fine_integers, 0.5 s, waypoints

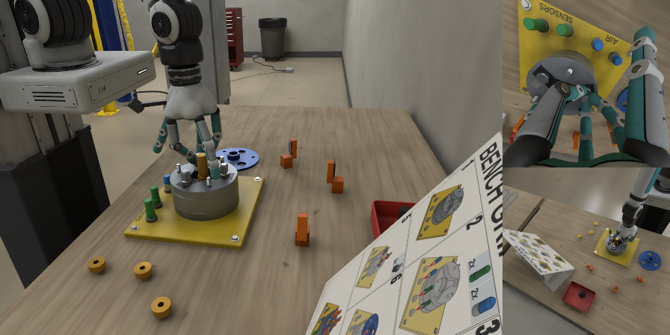R 386 -102 97, 4 -1 -100, 54 84 2, 8, tips 0 -11 145, 100 -32 140, 6 10 145, -8 10 146, -89 -29 145. Base. Camera 626 -697 392, -19 87 -46, 98 20 -4
38564,-10173,9695,8682,29747,65,766,0,-1136,14546,9957,-3223,14029,598,958,14543,-807,999,14640,-8901,-2930,14475,0,0,0

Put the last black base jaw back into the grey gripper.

38519,-10205,9640,8683,29748,64,1851,0,-1823,14626,10257,-3323,13779,1014,1546,14596,-1177,1537,14671,-9451,-3080,14175,-1,0,0
